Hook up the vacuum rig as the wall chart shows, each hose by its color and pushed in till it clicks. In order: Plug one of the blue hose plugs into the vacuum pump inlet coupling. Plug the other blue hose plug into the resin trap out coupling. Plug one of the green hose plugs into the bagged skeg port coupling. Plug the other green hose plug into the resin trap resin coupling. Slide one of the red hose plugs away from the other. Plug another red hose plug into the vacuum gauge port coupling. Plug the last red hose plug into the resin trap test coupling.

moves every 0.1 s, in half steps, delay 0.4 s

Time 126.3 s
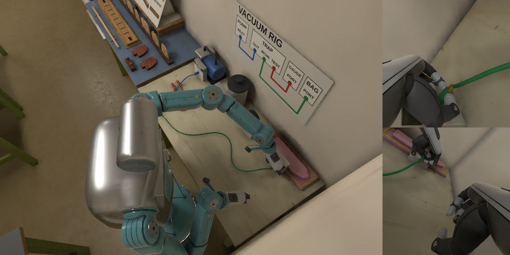C560 R529770314512599502599488510014t517526606i517568608m506543574e475771259 L579785356516598509449500586002t520465605i518441608m507455563e506715413

L500496506
L498498504
hold
hold
hold
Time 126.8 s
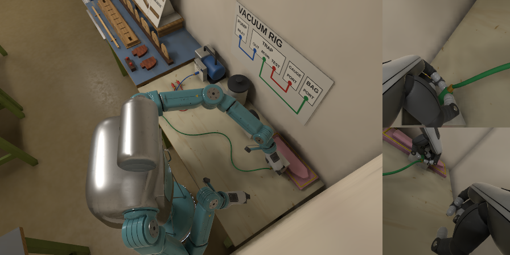C560 R529770314512599501599488510014t517526606i517568608m506543574e475771259 L579785356516598510449500586002t519465605i518441608m507455563e506714414

hold
Lt502484491i504517489
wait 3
L498498502
L496498500
hold
L496498500
hold
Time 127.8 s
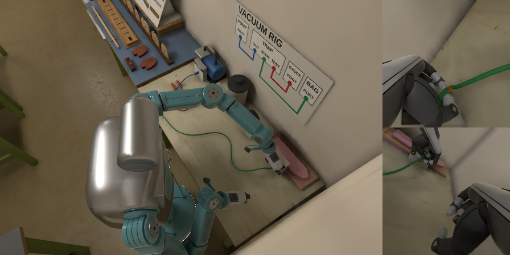C560 R529770314512599501599488510014t517526606i517568608m506543574e475771259 L578785356516598510449500586002t518465605i518440608m507455563e506714414

hold
L496498500
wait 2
E508501
E530503
E563506
E595508
E619510
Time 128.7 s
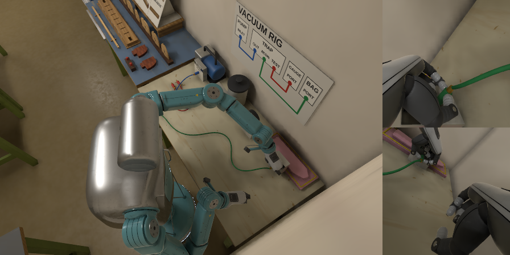C560 R529770314512599501599488510014t517526606i517568608m506543574e475771259 L578785356516598510448500586002t518465605i518440609m507455563e506713414

Lt504484492 E629511
E623511
E602509
E569506
hold
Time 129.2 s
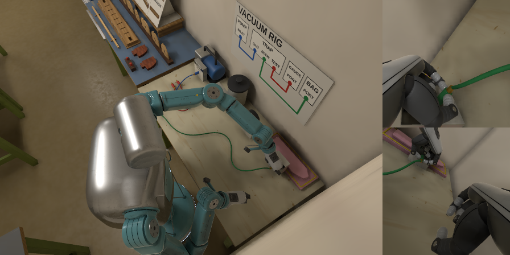C560 R529770314512599501599488510014t517526606i517568608m506543574e475771259 L578785356516598510448500586002t518465605i518440609m507455563e506713414

hold
hold
hold
hold
hold
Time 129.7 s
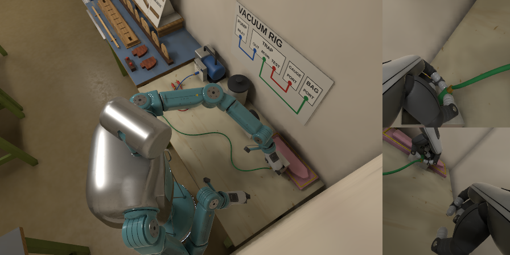C560 R529770314512599501599488510014t517526606i517568608m506543574e475771259 L578784356516598510449500586002t518465606i518440609m507455563e506713414

Lt503485492i503516490
L497498500t502493497i502508496
L500498500t499500500i499500500
Lt499501500i498499500
Lt499502500i499499499
Lt500502500i500499499
L499498498t501503500i500497500
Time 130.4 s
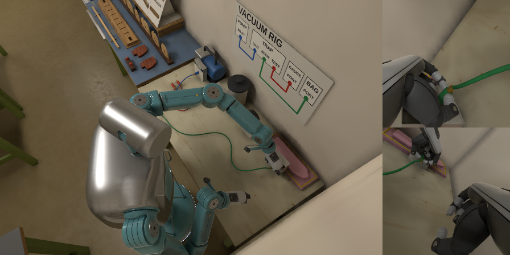C560 R529770314512599501599488510014t517526606i517568608m506543574e475771259 L578784356516598510448500586002t519465606i520440609m507455563e506713415

L492488496t500508500i499493499m500501505
L485476493t499506500i499494499m500501506
L484468492i500497499m500500506
L484466492m500500506e500464507
L480460492i500501500m500501505
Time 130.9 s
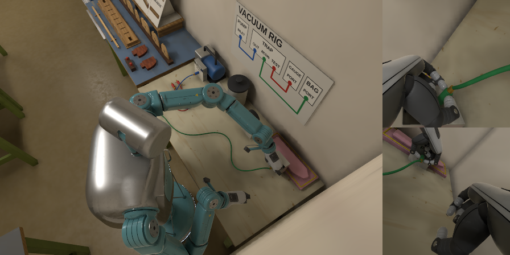C560 R529770314512599501599488510014t517526606i517568608m506543574e475771259 L578784356516598510449500586008t518469606i518436609m507455563e506713414

L472454495500498500500m500501504
L464452501500494500500
L460452509502490499500
L455456516502486499500
L452464520502486499500
